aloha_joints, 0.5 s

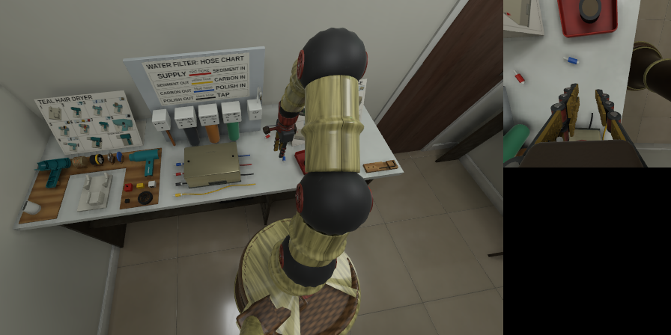R joints 33 15 38 96 2 31 74, 468 -273 158, 1 1 -100, -95 32 0, 30. Torso joints 418. Head -32 59. Camera 36 152 994, 44 -27 -86, -52 -85 0
[0.568, 0.254, 0.664, 1.673, 0.032, 0.546, 1.296, 0.23, 0.418, -0.551, 1.028]

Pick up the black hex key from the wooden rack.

[0.848, 0.296, 0.648, 1.622, 0.015, 0.571, 0.255, 0.23, 0.418, -0.551, 1.028]
